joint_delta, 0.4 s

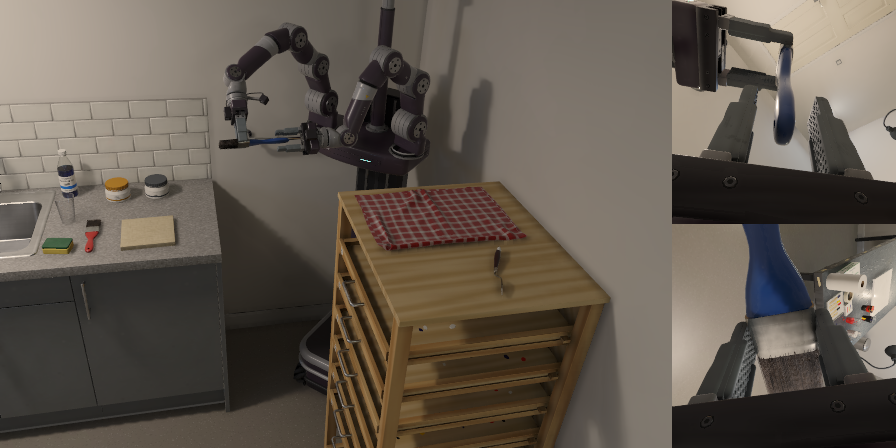R joints 10 19 13 83 50 50 4, 585 -151 518, 47 51 -72, 49 53 70, 50. L joints -21 2 42 110 -24 -66 56, 499 -65 514, 74 -67 0, 47 51 -72, 44. Torso joints 983. Camera 1979 1026 1334, -74 -43 -52, -53 85 5

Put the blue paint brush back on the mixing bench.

R510525491472494514504493 L500501500500500499500508
